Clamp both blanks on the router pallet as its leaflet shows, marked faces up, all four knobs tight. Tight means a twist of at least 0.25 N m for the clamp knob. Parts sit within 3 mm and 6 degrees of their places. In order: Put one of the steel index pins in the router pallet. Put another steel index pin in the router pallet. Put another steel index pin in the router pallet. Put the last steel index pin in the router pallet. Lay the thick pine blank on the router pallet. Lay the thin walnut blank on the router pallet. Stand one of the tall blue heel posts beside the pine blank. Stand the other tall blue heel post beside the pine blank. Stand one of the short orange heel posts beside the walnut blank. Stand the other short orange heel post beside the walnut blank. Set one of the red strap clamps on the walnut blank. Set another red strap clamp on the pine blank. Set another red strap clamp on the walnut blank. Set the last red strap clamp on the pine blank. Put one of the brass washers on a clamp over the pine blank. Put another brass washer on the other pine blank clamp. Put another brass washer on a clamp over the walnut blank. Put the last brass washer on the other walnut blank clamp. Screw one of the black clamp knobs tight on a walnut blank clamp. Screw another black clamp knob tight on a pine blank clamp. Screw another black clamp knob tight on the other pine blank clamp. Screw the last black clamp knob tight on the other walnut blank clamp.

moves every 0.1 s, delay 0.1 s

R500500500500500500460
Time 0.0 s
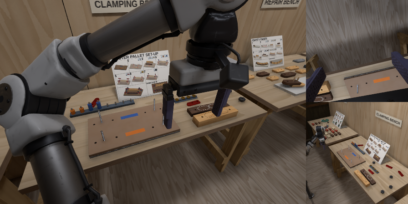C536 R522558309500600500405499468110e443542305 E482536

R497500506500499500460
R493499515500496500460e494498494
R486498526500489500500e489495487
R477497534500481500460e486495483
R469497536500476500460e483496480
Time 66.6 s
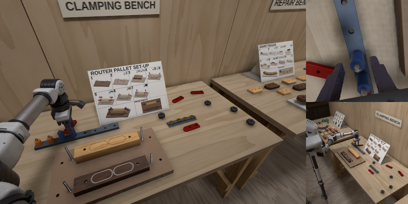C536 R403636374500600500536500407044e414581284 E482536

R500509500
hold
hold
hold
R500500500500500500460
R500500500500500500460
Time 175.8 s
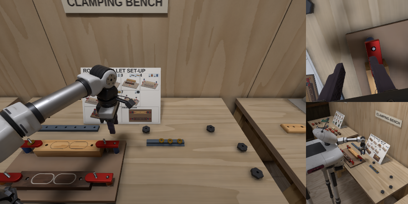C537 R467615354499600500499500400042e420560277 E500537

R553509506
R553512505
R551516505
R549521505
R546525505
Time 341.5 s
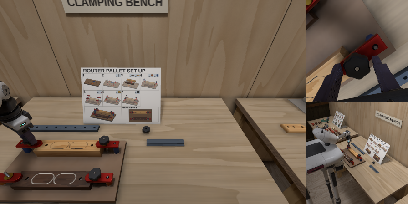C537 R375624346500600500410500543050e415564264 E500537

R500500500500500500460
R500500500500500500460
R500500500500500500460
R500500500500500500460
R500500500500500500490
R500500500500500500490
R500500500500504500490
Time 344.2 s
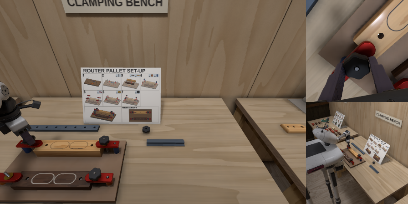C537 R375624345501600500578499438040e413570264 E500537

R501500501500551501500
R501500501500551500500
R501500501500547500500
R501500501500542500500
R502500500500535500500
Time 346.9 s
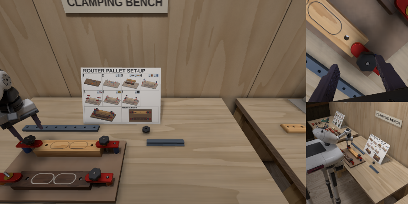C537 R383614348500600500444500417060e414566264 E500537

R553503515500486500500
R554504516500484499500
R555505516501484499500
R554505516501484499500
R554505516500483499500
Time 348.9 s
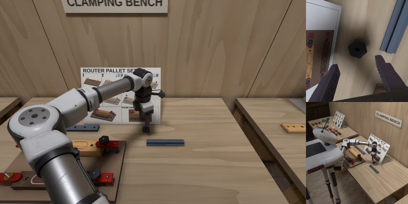C537 R491629379500600500545500411060e438564306 E500537

hold
hold
R500509499
R499519499499501500500
R499526499
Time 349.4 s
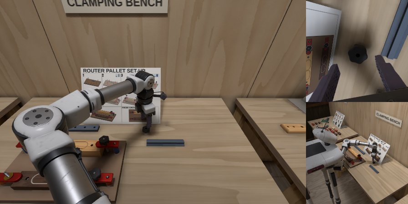C537 R492634379500600500545500411060e438566307 E500537

R500527499
R500525499e497515500
R500519500e498515501
R500511500e499507500
hold
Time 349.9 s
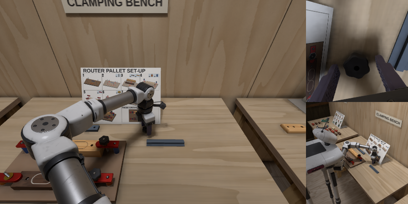C537 R492645379500600500544500410060e437573308 E500537

hold
hold
R499500500500500500460
R500500500500500500460
R500500500500500500460
hold
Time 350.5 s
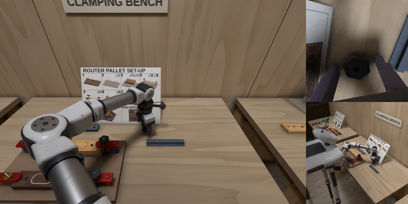C537 R492645379500600500545500410059e437573308 E500537

R500500500500500500460
R500500500500500500460
hold
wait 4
R500489500
R500477500
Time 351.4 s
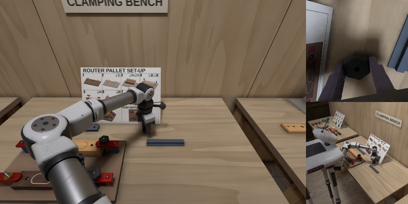C537 R492645379500600500544500410040e437573308 E500537

R500463500
R499455499
R495452497
R490456494
R486468492
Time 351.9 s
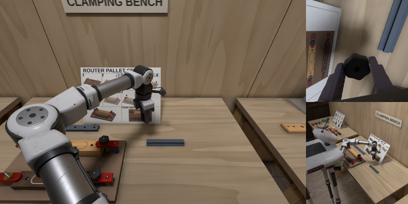C537 R490623378500600500544500410040e437563305 E500537

R485481492
R491492495
hold
hold
hold
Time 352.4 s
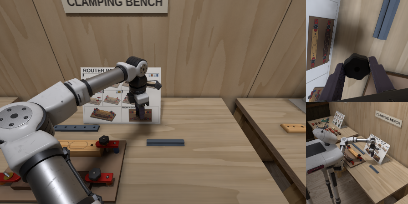C537 R486616375500600500544500410040e434558300 E500537

R499500500
hold
R499500500
R499500500
hold
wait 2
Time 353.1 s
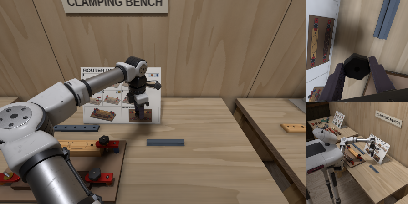C537 R485616375500600500545500410040e434558300 E500537

R491496495500498500500
R481492490500495500500
R471491484500486500500
R465492481500476500500
R465495481500469500500
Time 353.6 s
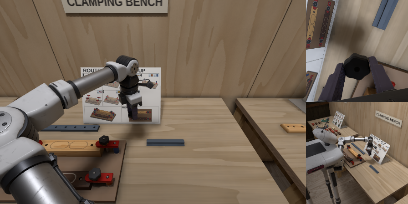C537 R476613370500600500558500418040e430556294 E500537

R470498483500467499500
R472500485500466500500
R473501486499466500500e489501479
R473501486499466500500e487510480
R473502485500466500500
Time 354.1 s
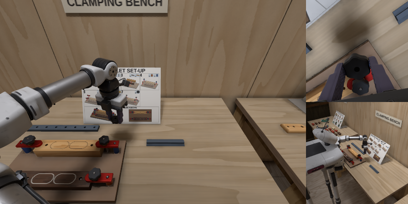C537 R460612362500600500595500468040e423553280 E500537

R473502485500466500500
R473501485500466500500
R473501486500465500500
R473502486500465500500e493502479
R473502485500466500500e491510480
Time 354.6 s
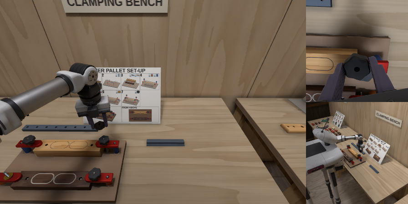C537 R445613354500600500595500532040e419552268 E500537

R473502485500466500500e493507480
R473501485500466500500
R473502485500466500500
R472502485500466500500
R473501486500466500500
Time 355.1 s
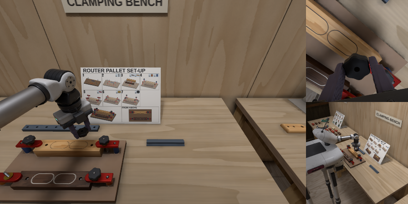C537 R431614346500600500556500583040e416554257 E500537

R473501486500466500500e495509484
R473502485500466500500e494512484
R473503485500466500500
R473501485500466500500
R473501485500465500500
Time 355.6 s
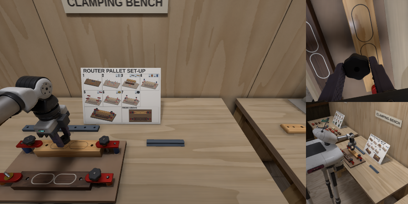C537 R416616338500600500495500600040e415556247 E500537

R472502486500465500500
R473502486500466500500
R473501485500466500500
R473501485500466500500
R473502485500466500500
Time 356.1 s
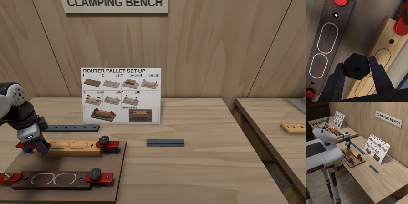C537 R400617329500600500430500572040e416552240 E500537

R472502485500466500500
R471501484500466500500
R467501482500469500500
R464502480500473500500
R468502483500483500500
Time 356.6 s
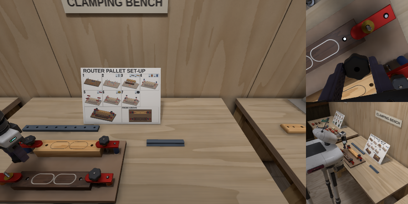C537 R384617321500600500403500525040e417551237 E500537

R477502487500492500500
R488501494
R496500498
hold
hold
hold
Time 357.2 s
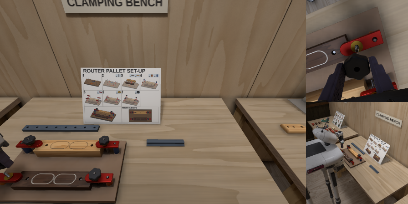C537 R376618316500600500401500513040e416552235 E500537

hold
R501500500
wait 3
R498502497
R496505493
R495506492
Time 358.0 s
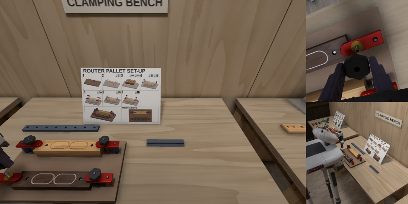C537 R376618316500600500401500513040e416552235 E500537

R496506493
R498507496
R501508499
R502508501
R502508501
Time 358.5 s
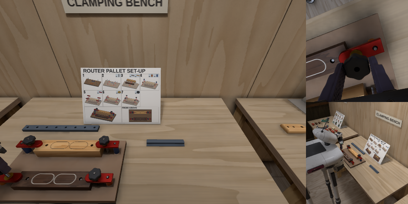C537 R375622313500600500401500513040e416554233 E500537

R501509501
R500510500
R500511500e498508498
R500510500e498508498
R500506500
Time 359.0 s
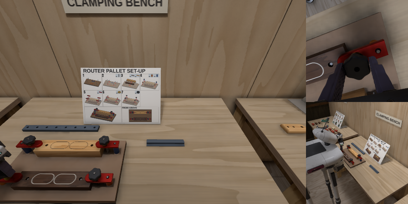C537 R375628313500600500401500513040e415557233 E500537

hold
hold
R500504500500521500500
R500504500500543501500
R500504500500552501500
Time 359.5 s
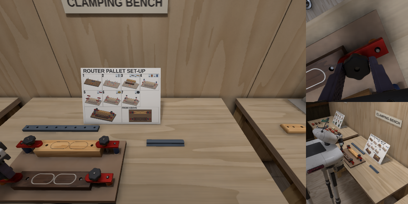C537 R375628313500600500406500534040e415558233 E500537

R500504500500553501500
R500504500500554501500
R500503500500554501500
R500503500500553501500
R500503500500553500500
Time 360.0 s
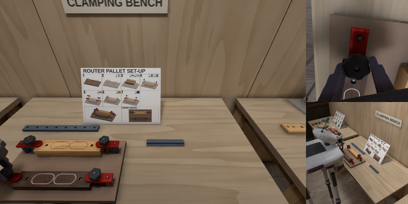C537 R375628313500600500476500597040e414562231 E500537

R500503500500553500500
R500503500500553501500
R500503500500554501500
R500503500499554500500
R500503500499553500500
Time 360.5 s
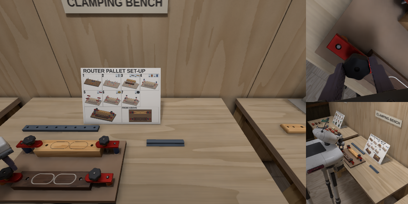C537 R375628313500600500568500573040e413566231 E500537

R500503500499553501500
R500503500499553501500
R500503500500553501500
R500503500500553501500
R500503500499554501500e499510499
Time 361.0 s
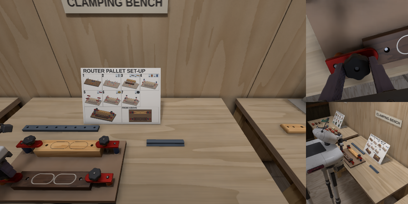C537 R375628313500600500599500485040e413569230 E500537

R500503500499554501500
R500503500500553501500
R501503500500553501500
R501503500500553501500
R501503500500553501500
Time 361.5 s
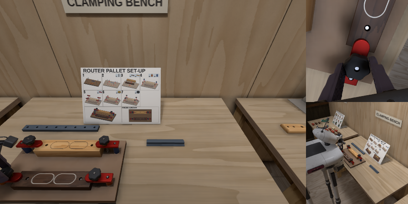C537 R375628313500600500542500409040e412572230 E500537

R501503500500554500500
R501503500500554500500
R501503500500553500500
R501503500499553500500
R501503500499550500500
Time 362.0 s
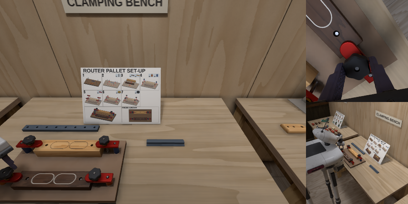C537 R375628313500600500447500415040e412574230 E500537

R501503500500532500500
hold
hold
hold
R501503500499501500514
R501503500499501500510
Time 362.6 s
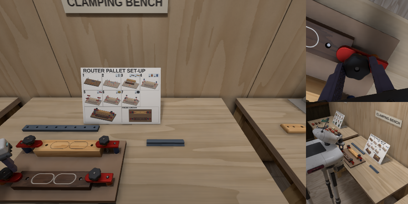C537 R375628313500600500420500440040e412575230 E500537

R501503500500500500500
hold
hold
hold
R499499500500488500500
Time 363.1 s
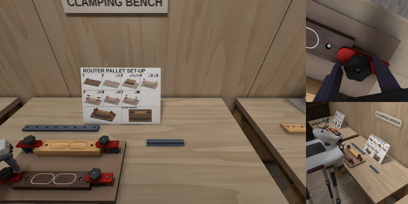C537 R375629313500600500419500441050e412575230 E500537

R499500500500467500500
R500500500500452500500
R500500500500447500500
R500500500500446500500
R500500500500446500500
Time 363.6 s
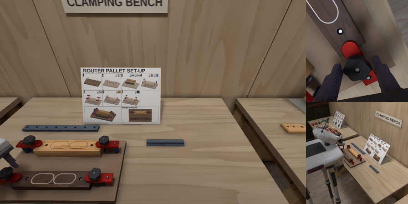C537 R375629313500600500479500402050e412574230 E500537

R500500500501446500500
R500500500501446500500
R500500500500447499500
R500500500500447499500
R500500500501446500500e500499499
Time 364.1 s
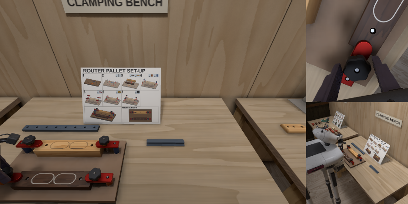C537 R375629313500600500571499430050e412571230 E500537

R500500500501446500500
R500500500500447500500
R500500500500447500500
R500500500500446500500
R500500500501446500500
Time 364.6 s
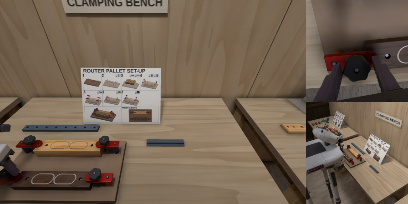C537 R375629313500600500597500523050e413569230 E500537

R500500500501446500500
R500500499500446500500
R500499500500447500500
R500500501501447500500
R500500500501446499500
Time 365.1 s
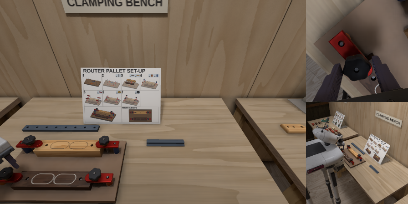C537 R375629313500600500533500595050e413566231 E500537

R500500500500446499500
R500500500500447500500
R500500500500447500500
R500499500500446500500
R500500500500446500500e502494501
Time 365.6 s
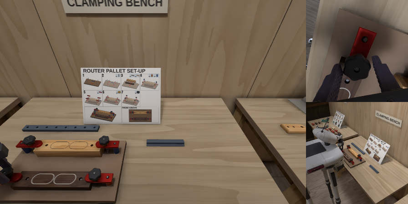C537 R375629313500600500438500578050e414562231 E500537

R500500500501458500500
R500500500501480500500
R500500500500495500500
hold
hold
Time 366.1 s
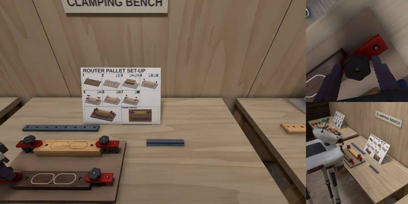C537 R375629313500600500408500540050e415559232 E500537

R500500500500501500460
R500500500500500500460
R500500500500500500460
hold
R500500500500500500460
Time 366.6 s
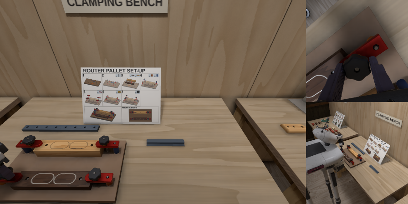C537 R375629313500600500408500540041e415559232 E500537

hold
R500500500500512500500
R500500500500534500500
R500500500500549500500
R500500500499554500500
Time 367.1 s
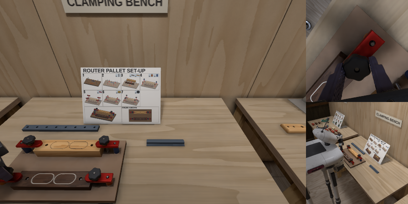C537 R375629313500600500433500575040e414561231 E500537

R500500500499554500500
R500500500500554500500
R500500500500554501500
R500500500499554501500
R500500500499554501500
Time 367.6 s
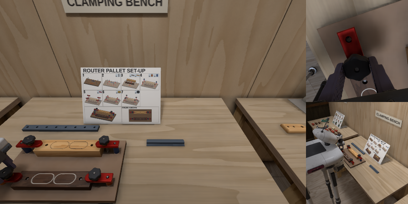C537 R375629313500600500528500596040e413565231 E500537

R500500500499555501500
R500500500499555501500
R500500500499554501500
R500499501499554501500
R500499501499554501500
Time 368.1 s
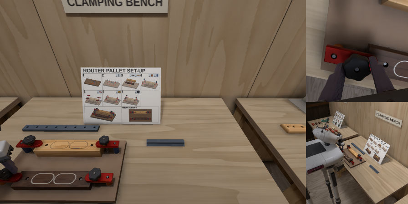C537 R375629313501600500593499536040e413568230 E500537

R500499501500555501500
R500499501500555501500
R500499501500554501500
R501499501500554501500
R501499501500555501500
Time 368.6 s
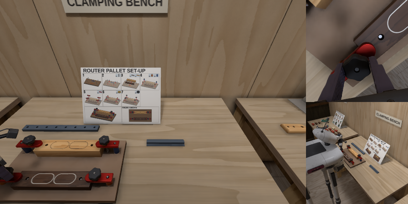C537 R375629313501600500580499440040e412571231 E500537

R501499501501555501500
R501499501501554501500
R501499500501554501500
R501499500501555501500
R501499500500555500500
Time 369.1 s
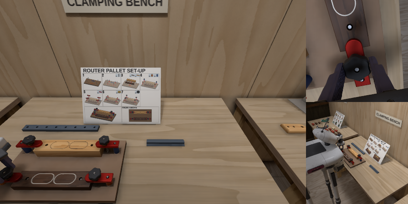C537 R375629313500600499491499400040e412573230 E500537

R501499500500554500500
R501499500500554500500
R501499500500542500500
R501499500500521500500
hold
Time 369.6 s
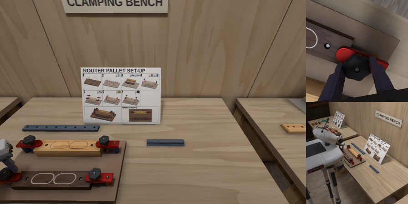C537 R375629313500600500417500444040e412574230 E500537

hold
R501499500500499500515
R501499500500499500510
hold
hold
hold
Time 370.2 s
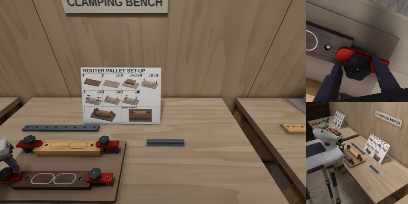C537 R375629313500600500416500445050e412574230 E500537

R500500499500500500500
R500500499500496500500
R500500500500478500500
R499500500500458500500e500501500
R499500500501448500500
R500500500501446500500
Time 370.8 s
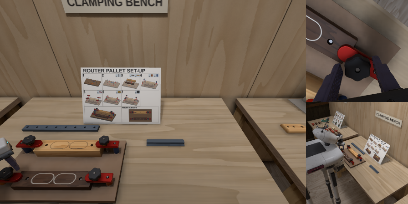C537 R375629313500600500438500421050e412574230 E500537

R501500500500446500500
R500500500500447499500
R500500500501447499500
R500500500500446500500
R500500500500446500500
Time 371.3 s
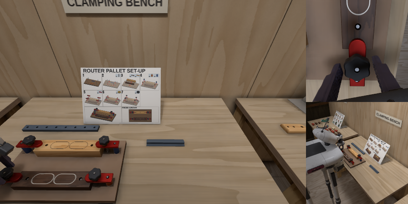C537 R375629313500600500533500406050e412573230 E500537

R500500500501446500500
R500500500501446500500
R500500500500447500500
R500500500500447499500
R500500500501446500500
